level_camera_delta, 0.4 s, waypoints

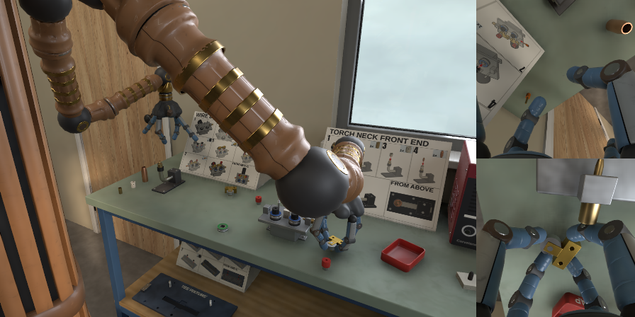R 274 571 805, -6 100 -4, 94 7 33, 47, tips 0 -31 178, 34 0 178, 0 35 177, -21 0 178. L -323 440 1445, 0 100 0, -44 0 -90, 51, tips 0 35 179, 145 0 158, 0 -35 179, -145 0 158. Base. Camera 606, 0 35 94, 100 1 0

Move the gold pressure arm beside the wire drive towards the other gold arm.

R486425521500506500485t500510496i484498493m501487495r515500492 L500500500500500500501t500500500i501500500m500500500r499500499 B500500500
